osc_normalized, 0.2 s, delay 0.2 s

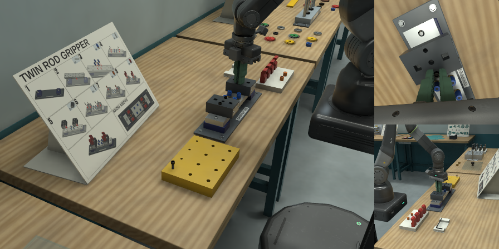R 412 117 95, 0 0 -100, -95 31 0, 8. Base. Camera 53 1173 616, 39 -75 -53, -88 -47 1

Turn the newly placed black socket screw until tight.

[0.002, -0.001, -0.001, -0.001, 0.000, -0.112, 1.00, 0.000, 0.000, 0.000]
